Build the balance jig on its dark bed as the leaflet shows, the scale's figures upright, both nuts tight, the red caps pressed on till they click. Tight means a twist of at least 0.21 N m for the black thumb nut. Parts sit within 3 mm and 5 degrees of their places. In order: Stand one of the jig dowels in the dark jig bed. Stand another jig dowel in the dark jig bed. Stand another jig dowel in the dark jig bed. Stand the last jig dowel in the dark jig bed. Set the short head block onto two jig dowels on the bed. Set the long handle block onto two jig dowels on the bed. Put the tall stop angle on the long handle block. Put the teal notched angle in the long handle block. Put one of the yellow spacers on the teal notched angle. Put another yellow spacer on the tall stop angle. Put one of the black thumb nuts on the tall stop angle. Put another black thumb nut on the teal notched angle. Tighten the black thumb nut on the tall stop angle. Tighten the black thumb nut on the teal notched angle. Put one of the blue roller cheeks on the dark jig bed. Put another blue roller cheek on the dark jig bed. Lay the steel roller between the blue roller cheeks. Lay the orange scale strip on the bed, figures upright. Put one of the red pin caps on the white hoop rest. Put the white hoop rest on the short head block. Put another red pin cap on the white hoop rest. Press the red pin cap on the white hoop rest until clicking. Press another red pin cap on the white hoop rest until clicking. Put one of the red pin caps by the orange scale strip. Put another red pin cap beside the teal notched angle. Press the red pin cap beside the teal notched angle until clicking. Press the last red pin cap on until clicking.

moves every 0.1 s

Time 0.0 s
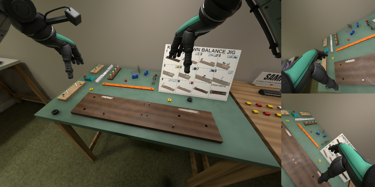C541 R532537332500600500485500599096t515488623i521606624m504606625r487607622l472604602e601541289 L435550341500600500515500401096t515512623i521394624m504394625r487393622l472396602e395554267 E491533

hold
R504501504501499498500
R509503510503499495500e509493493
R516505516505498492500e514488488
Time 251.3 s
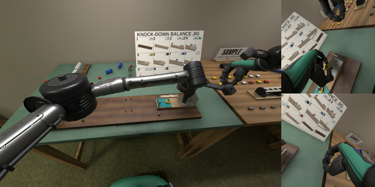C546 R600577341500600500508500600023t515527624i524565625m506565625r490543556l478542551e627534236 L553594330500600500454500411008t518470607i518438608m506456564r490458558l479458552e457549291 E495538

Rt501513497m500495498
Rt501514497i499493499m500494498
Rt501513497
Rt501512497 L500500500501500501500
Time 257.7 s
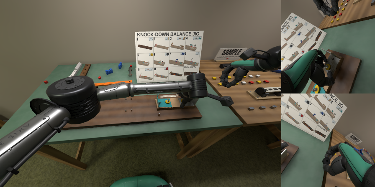C545 R600577341500600500508500600022t515528624i524565625m506565625r490543556l478542551e627534236 L553600330492599508454503411020t517478607i517428608m506457575r490459565l478461559e460550290 E495538

Lr500500501
Lr500501501
L500495499
L500485499m501499501
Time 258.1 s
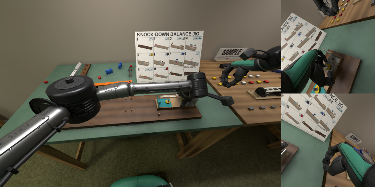C546 R600577341500600500508500600022t515528624i523565625m506565625r490543556l478542551e627534236 L553599330492599507454503411020t517478607i517428608m506457576r490460566l478461560e460550290 E495538

L499473500
L497463500m500500499e498478504
L489463500t500501499i500499500e488472506
L475470500499501500500e473471507
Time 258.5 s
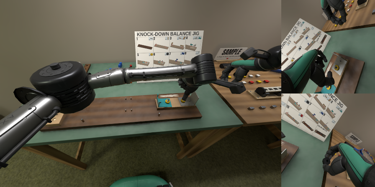C546 R600576340500600500508500600022t515528624i523565625m506565625r490543556l478542551e627534236 L550585330493599508453503412021t517478606i517428608m506456575r490460566l478461560e458542292 E495538

Rt500511497i499493498r499500499 L462480501t499502500i499498500e461480506
L455489502498501499500i500498500e454491503
L453495502498500498500t499502500i500498500e452499500
L452497501498500499500
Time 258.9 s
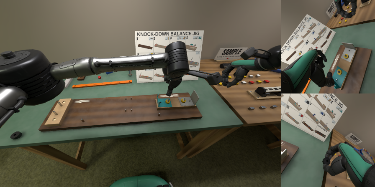C546 R600576340500600500508500600022t515528624i524565625m506565625r490543556l478542551e628534236 L531580330495600506453503412024t516480606i517426608m506456575r490460566l478461560e440537293 E495538

L452498500498501499500t500503500i500498500
L452497501498501499500t500502500
L452497501498501499500t500503501i500497500
L452497501497501499500e456500483
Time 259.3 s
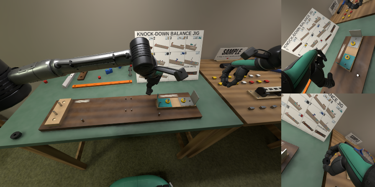C546 R600576340500600500508500600022t515528624i524565625m506565625r490543556l478542551e627534236 L511579330497600504451502413028t516483607i517423608m506456575r490460566l478461560e420538289 E495538

Re500502500 L452497502i499498500e457499481
L453496502498500499500e459499479
L453498501498500499500t499502502i499498502e461502477
L454496501498500499500e464500474
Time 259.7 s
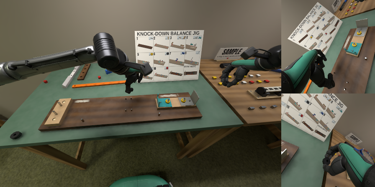C546 R600576340500600500508500600022t515528624i524565625m506565625r490543556l478542551e627534236 L491577331499600502451501413031t516485608i516421609m506456575r490460566l478461560e402538280 E495538

L453497499498500499500t499503502i499498503
L453497497
L453499494499499500500t500502502i500499502
L453499491499498500500i500499501
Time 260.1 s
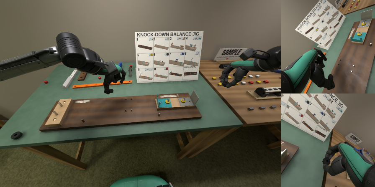C545 R600577341500600500508500600022t515528624i524565625m506565625r490543556l478542551e627534237 L472577329500600501452500412034t515487610i515419611m506456575r490460566l478461560e388540267 E495538

L454499490499497500500t500501502i500499502
L454500489500497500500i500499501
L455501489500497500500t500501502i500499502
L454500489499497500500
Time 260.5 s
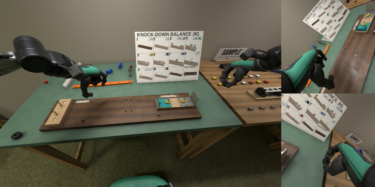C545 R600577341500600500508500600022t515528624i524565625m506565625r490543556l478542551e627534237 L452577325500600501456501410036t515488612i515418613m506456575r490460566l478461560e377539250 E495538

L454500489499497501500t500501502i500499502
L454500488500497501500
L455499489500497500500t500501502i500499502
L454500489499497500500t500501501i500499501
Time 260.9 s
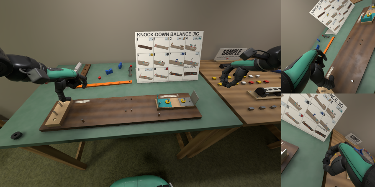C545 R600577341500600500508500600022t515528624i524565625m506565625r490543556l478542551e627534236 L435577320500600501459500409038t515490614i515417615m506456575r490460566l478461560e372538232 E495538

L454500489499497500500t500501502i500499502
Rt501512497 L454501489500497500500t500501501i500499501
L454501489500497500500t500501502i500499502
L454501488
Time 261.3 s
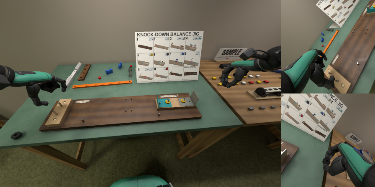C545 R600577341500600500508500600022t515528624i524565625m506565625r490543556l478542551e627534236 L413577315500600500464500407040t515491616i515415617m506456575r490460566l478461560e371535217 E495538

L455502486500498500500t500501502i500499502e502499471
L457504483500497500500t500501502
L459505479t500501503i500498503
L462507474
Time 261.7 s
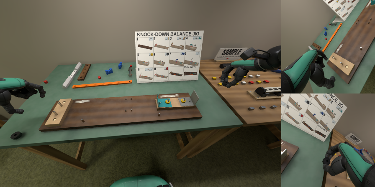C546 R600577341500600500508500600022t515528624i524565625m506565625r490543556l478542551e628534236 L395579307500600501466501406043t515493619i515413620m506456575r490460566l478461560e373534203 E495538

L463508472t500502503i500497504
L464509471t500501503
L466509472t500503504i500498504
L469508475t501502502
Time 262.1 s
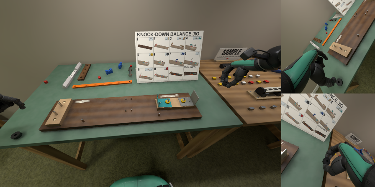C545 R600577341500600500508500600022t515528624i524565625m506565625r490543556l478542551e627534236 L380583295500600501466501406047t515495623i515410625m506456575r490460566l478461560e377532191 E495538

L475506480t500503502i500499502
L481505485
L488503490
hold
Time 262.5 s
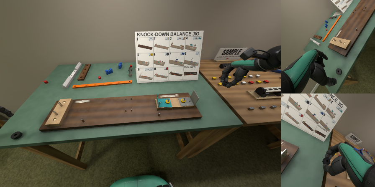C546 R600577341500600500508500600022t515528624i524565625m506565625r490543556l478542551e627534236 L373585289500600501466501406050t515498625i515409626m506456575r490460566l478461560e380532186 E495538

hold
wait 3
Li501499500
Lt500503500i502496500m500499511
Lt500508500i505491500m499487533
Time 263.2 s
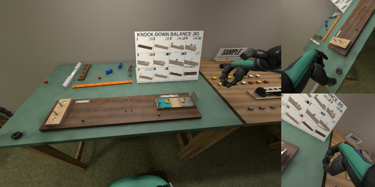C546 R600577341500600500508500600022t515528624i524565625m506565625r490543556l478542551e627534236 L373585289500600500466500406051t515498625i516408626m506457577r490460566l478461560e380532186 E495538

Lt500512499i506491500m499456548
Lt500511498i506490498m501442538
Li505494498m501456517
Lm502476501
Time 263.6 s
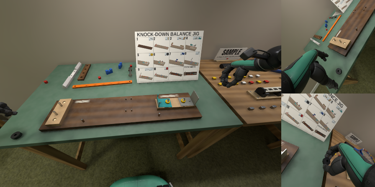C546 R600577341500600500508500600022t515528624i524565625m506565625r490543556l478542551e627534236 L373585289500600500466500406091t515510624i522398625m505410626r490460566l478461560e380532185 E495538

Li501496499m501489500
Lt500501500
hold
hold
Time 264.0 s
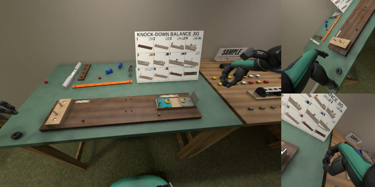C546 R600577341500600500508500600022t515528624i524565625m506565625r489543556l478542551e627534236 L373585289500600500466500406096t515513623i523395625m507393626r490460566l478461560e380532185 E495538

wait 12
Lt500496501i500501500m500501499
L500502499t500495502m500501500
L500504499t500493502i500503501m500503500e500504500
L500507500t500493501i501502500m500505500
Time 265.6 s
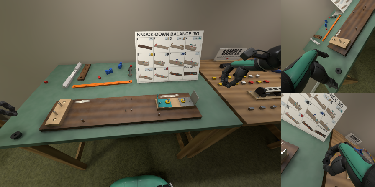C546 R600577341500600500508500600022t515528624i524565625m506565625r490543556l478542551e627534236 L373586289500600500466500406096t515508624i523400626m507395625r490460566l478461560e380533185 E495538

L500508500t500492500i501504499m500507500
L500509499t500491500i500507499m500511500
L500509499m500512500
Rt502512497m500495499 L500510500t500494499i500508499m500512500
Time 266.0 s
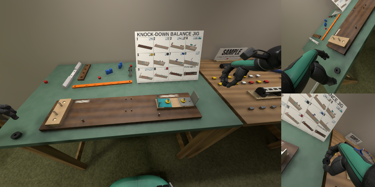C546 R600577341500600500508500600022t515528624i524565625m506565625r490543556l478542551e627534236 L373589289500600500466500406076t515498625i523407626m507406625r490460566l478461560e380533185 E495538

L500511500t500492499i500511500m500512500
L500512500t500490500i500512500m500512500
L500514499t500490500i500512500m500511500
Rt501511497 L500512500t500491500i500505500m500505500
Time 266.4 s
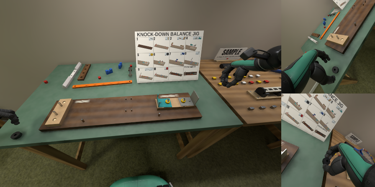C546 R600577341500600500508500600022t515527624i524565625m506565625r490543556l478542551e627534236 L373595289500600500466500406052t515488625i523420625m507421625r490460566l478461560e379533186 E495538

Rt501511498 L500510500t500498500i500504500m500504500
Rt501510498m500496499 L499506500t500498500
Li500502500
Ri499494499 L500500499499499500500t500493499i500504499m500504499r500499498l501500498
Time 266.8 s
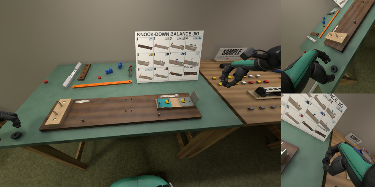C546 R600577340500600500508500600022t515527624i524565625m506565625r490543556l478542551e627534236 L373598289500600500466500406045t515484625i523424625m506424625r490460566l478461560e379533186 E495538

Rt500509498i499495499m500497499 Lt500499500i500501500m500501500r501500500l501500500
Rt500508498 Li500499500m500499500r500500501
Rt500506499i499496499m500498499 Lt500502500l500500501
Rr500500501l500500501 L500503501i500499500
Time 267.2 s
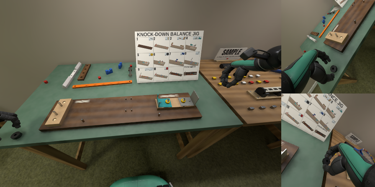C546 R600577341500600500508500600023t515527624i523565625m506565625r490543556l478542551e627534236 L373598288500600499467499406042t515482625i523425625m507425625r490460566l479461560e379533187 E495538

Ri500496499l501500501 L501506501501501501500t500499500i500501500m499500500
Rt500506499r500499502l501499502 L501510500i500501500m500501500
Ri500497499 L501512500i500499500m500501500
L500514500t500495500i500502500m500503500r500500499l500500499
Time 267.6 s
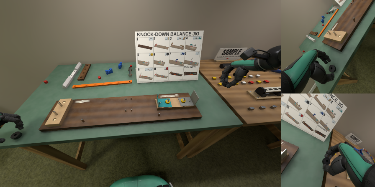C546 R600577341500600500508500600023t515527625i524565625m506565625r490542557l478541552e627534236 L374601289499600500466500406041t515481624i523425625m506425625r490460566l479461560e379533187 E495538

Rt500505499m500498499r500500501 L500513500t500499500i501500500m500501500
Rl500500501 L500510500i500501500l500500499
Rt500506498 L500507499m500499500l500500501
Rt501507498 Lr500500501l500500501
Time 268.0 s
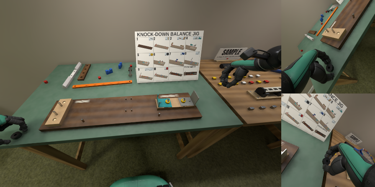C546 R600577340500600500508500600023t515527625i524565625m506565625r490542559l478541553e628534236 L374606289499600500466500406039t515480624i524425625m506426625r490460565l479461559e378533188 E495538

Rt501508498i499496499r500500499l501500499
Rt501510498i499495499m500496499
Rt501512497i499493498m500494498r500501498l500501498
Rr500501498 Lt500497500i500502500m500503500
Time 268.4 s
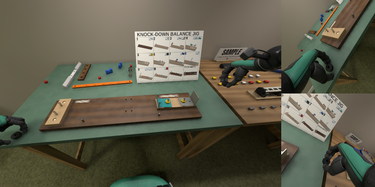C546 R600577341500600500508500600022t515528624i524565625m506565625r490542558l479541552e627534236 L374606289499600500466500406039t515480624i524425625m506426625r490460566l479461560e378533188 E495538

Lt500495500i500508500m500505500
Rm500495498 Lt500495500i500507500m500505500
Lt500495500m500505500
Rt501510498i498494499 Lt500496500i500504500m500505500
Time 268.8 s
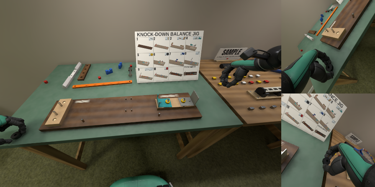C546 R600577341500600500508500600022t515528624i524565625m506565625r490543556l478541551e627534236 L374606289499600500466500406028t515475624i524433625m506431625r490460566l479461560e378533188 E495538

Rm500496499l500500499 Lt500499500i500501500m500501500
Lt500494499i500503500m500503499r500500499l500500499
Rt500510498i499495498 Lt501486496i499506498m500506497r500500497l501500497
Rt500508498m500497499 Lt502481494i499509497m500509496
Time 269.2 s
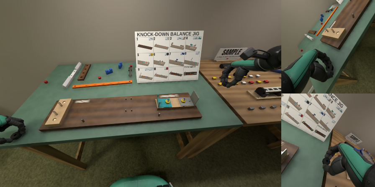C546 R600577341500600500508500600022t515527624i523565625m506565625r490543556l478541551e627534236 L374606289499600500466500406023t515472624i524435625m506433625r490460565l479461559e378533188 E495538

Rt500507499i500496499l501500501 Lt501484495i499508498m500508497r500500497
Rt500506499m500498499 Li499508498m500509497r500500497l501500497
Rt501507498m500497499r500500501
Ri499496499 Lr500500497
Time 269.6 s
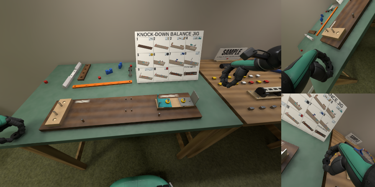C546 R600577341500600500508500600023t515527625i524565625m506565625r490543557l478541551e627534236 L374606289499600500466500406021t515471624i524436625m507433625r490460562l480461555e378533188 E495538

Rt501506499m500498499l500500501 Lr500499497l500500498
Rt500506499r500499501 Lt501486496i499507498l500500498
Rt500508499i499495499m500497499 Lm499508497r500499497l500500498
Rt500509498r500500499 Lt501487497m499508498l500499498
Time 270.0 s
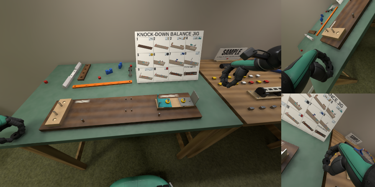C546 R600577341500600500508500600023t515527625i524565625m506565625r490542558l478541552e627534236 L374606289499600500466500406021t515471624i524436625m507434625r490459559l479461553e378533188 E495538

R499500500t501508498l501500499 L500498500i499506499m499507498r500499498
R495499499500499500500t501507498i499496498 L500490500t500488497m500507498
R490499498500497499500t501505499i499496499m500498499l501500500 L500479500i499505499m500506498r500499499l500499499
R486498497500496499500i499497499r500500501l500500501 L500469500t500490497m500505498r500499499
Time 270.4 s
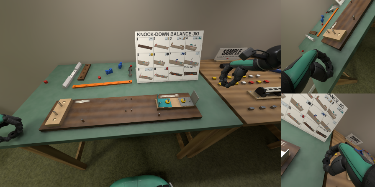C546 R598576340500600500507500600023t515527624i524565625m506565625r490543557l479541551e627534237 L374604289499600500466500406022t515472624i523436625m506434625r490458557l479460552e379533187 E495538

R483498496500495500500t501508498i499496499m500497499 L500462501t500492498i500504499m500504499e503502495
R481498495500495500500t501509498i499495499m500496499 L502458502t500493498i500503499r500499499l500499500
R480498495500495500500r500500499l500500499 L506459505500501500500
R480497495501494500500t500509498 L517469513499503500500t500493499
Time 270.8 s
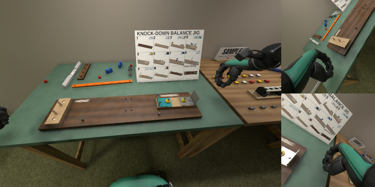C546 R590575338501600500499500600023t515527624i524565625m506565625r490543558l478541552e627534237 L375585289499600501466500406022t515472624i524436625m506433625r490457556l478458551e380532185 E495538

R480498495500494501500r500501498 L528482520499504499500
R480499495500494501500 L535493525500505499500t501492498m500505498
R479499495500494500500 L537497526500505500500
R479498495500494500500t501507498m500497499 L538499526500505500500t501493498m500504498
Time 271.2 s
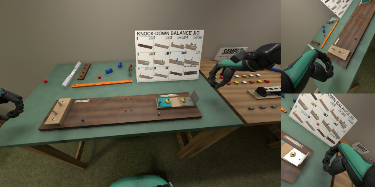C546 R582574336500600501490499599023t515527624i524565626m506565625r490543556l478541551e627534238 L388580299499600500460499409022t515472624i524436625m506434625r490457556l478458551e376532194 E495538

R479498495500494500500t501507499 L537498526500505500500m500504499r499500500
R479498495500494500500r500499501 L537498526500505500500t500492498
R479499495500494500500 L537498526501505499500t500490498i499504499m500505499
R479499495500494500500 L539498523501505499500m500505498
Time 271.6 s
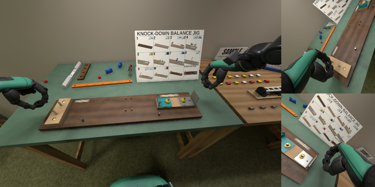C546 R573574334501600501481499598023t515527625i524565625m506565625r490543557l478541551e627535241 L404579310500600500453499412022t515472624i524436625m506434625r489457556l478458551e372534208 E495538

R480499495500493500500t500506499i499496499l501500501 L540499519500505500500i499505499m500506498
R482499495500493500500t500505499i500497499m500498500r500500501 L543501513500505500500
R483500496500492500500m500499500r500500502l501499502 L544502510501505500500
R484501496500492500500t500504499i500498499r500499502 L544503508501505500500t501492498i500503499m500504499e501502529
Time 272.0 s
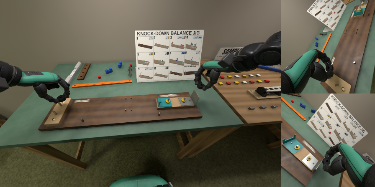C546 R565574332501600501471500596023t515527625i524565625m506565625r490542558l479541552e626535244 L422580317500600500447500415022t515472624i524436625m507434625r489457556l478458551e371536222 E495538

R486501497500492501500r500499502l500499502 L544503508500504500500t500493498e503501531
R487501498500492501500r500499502l500500502 L544502509500504500500t500494499i500502499m500503499r500500501
R488503498500492500500t501505499 L545503509500505500500l501501501
R489502498500492500500t501507499i499497500m500497499 L545503510501505500500m499504499r500500502
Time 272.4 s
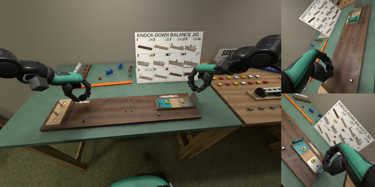C545 R559576331501600501460499592024t515527625i524565625m506566625r490541560l479540555e626536246 L440582321499600499441499419023t515473624i524436625m507434625r490457557l478458551e373539237 E495538

R489502498500492500500t501508498i499496499r500501499l500500499 L544502509501504499500
R489505497500492500500r500501498 L544502508500504499500e513502536
R489509497500493500500t500506499i499496499l500500498 L544502508500505500500e516500537
R492515498500495500500t500505499 L544503508501505500500t501494499l500500501
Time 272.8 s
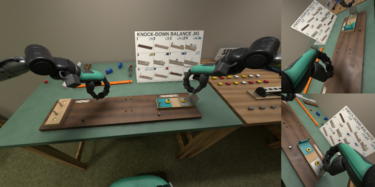C546 R554577330501600501450500586023t515527624i524565625m506566625r490542559l478540554e626537248 L459583325500600499436499423023t515473625i524436625m506434626r490457558l479459552e379540253 E495538

R495518500500496500500t500506499 L544502508501505500500
R498519499 L539503507500504500500
R500516500 L534502506500503500500r500501500
R500512500t500505499m500498499 L527501505501503499500t500495499m500503499r500501501
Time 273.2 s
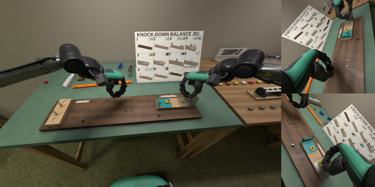C546 R553585330501600501447500585023t515527625i524565625m506565625r490542559l478540553e625538249 L476584328499600499431499427023t516473625i524436625m506434626r490458558l478459553e387542266 E495538

R500509499i500497499l501500501 L520501503i499502500l501500501
R499505499 L510500501500501500500
Rr500500501 L503500500r500500501
Rt500506499i499497499 Lt500496499l500500501
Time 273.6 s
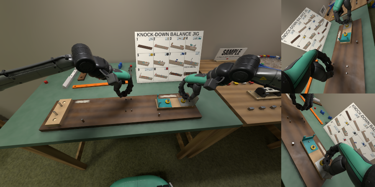C545 R553588330501600501447500585023t515527625i524565625m506566625r490542559l479540554e625538249 L481584329499600499430499429023t515473625i523436625m506434626r490458560l479459554e391542270 E495538

Rm500497499 Li500501499m501502499
Rt501507498r499500499 Lt499497499r500501501l500501502
R501500500l500500499 Li500501500r500501502
R501501500i499496499 Lt500494499i500502500m500503499
